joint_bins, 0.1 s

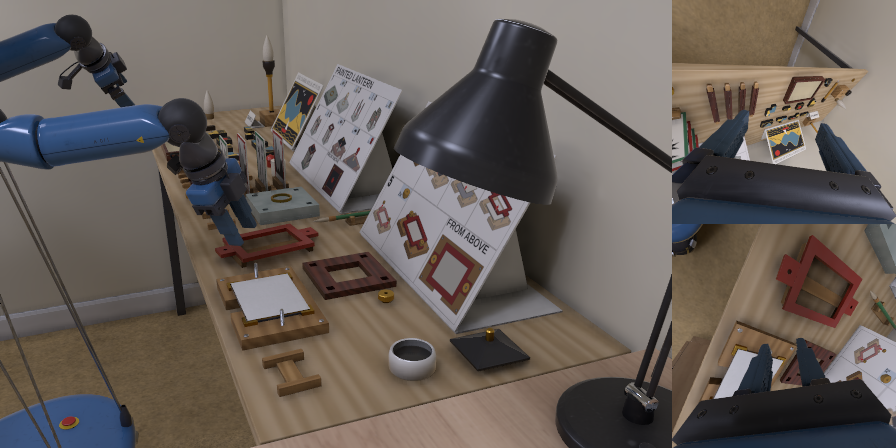R joints 12 2 95 14 -79 30, 520 -252 99, 35 17 -92, 60 71 36, 35. L joints 6 -31 140 -34 -81 -2, 313 363 237, 35 59 -73, -23 81 55, 94. Torso joints 801. Base. Camera 443 -1344 541, 21 90 -37, 97 -23 -3

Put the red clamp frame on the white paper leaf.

113 139 116 121 119 113 96 128 128 128 128 128 128 255 128 128 128 128
